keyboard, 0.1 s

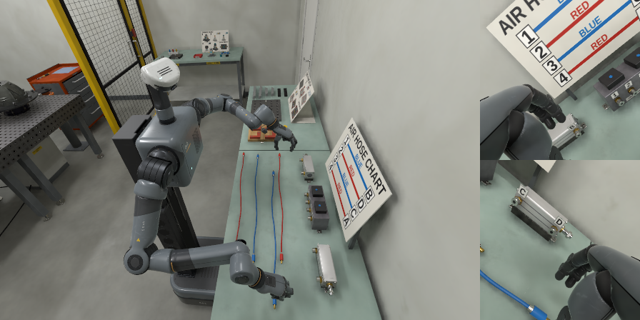R 54 927 351, 0 100 0, 100 0 -9, 61, tips 17 9 124, 27 87 125, 6 87 124, -13 41 66. L 174 751 977, 0 100 0, -99 0 11, 56, tips 17 -11 124, 27 -82 125, 6 -84 125, -13 -40 67. Base. Camera 1012, -5 64 77, 100 8 0

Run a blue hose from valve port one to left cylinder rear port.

R> a1 f2 x10 thumb 1 3 0 index 0 -2 -1 L> a4 f25 w8 x10 thumb 0 -1 0 index 0 2 0
